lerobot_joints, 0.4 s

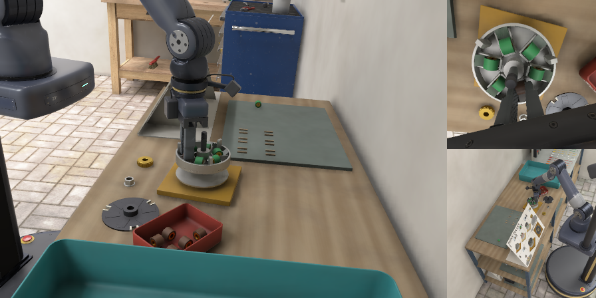R joints 13 54 81 0 46 -48, 543 -111 81, 0 0 -100, 58 -82 0, 14. Torso joints 587. Base. Camera 796 -797 445, -22 87 -44, 96 28 7
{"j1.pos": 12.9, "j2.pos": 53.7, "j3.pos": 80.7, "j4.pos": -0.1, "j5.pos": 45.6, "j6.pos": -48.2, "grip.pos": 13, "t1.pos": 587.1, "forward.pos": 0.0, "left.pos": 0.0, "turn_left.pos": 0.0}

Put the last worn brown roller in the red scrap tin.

{"j1.pos": 13.0, "j2.pos": 50.5, "j3.pos": 80.6, "j4.pos": -0.1, "j5.pos": 48.8, "j6.pos": -48.2, "grip.pos": 0, "t1.pos": 587.1, "forward.pos": 0.0, "left.pos": 0.0, "turn_left.pos": 0.0}
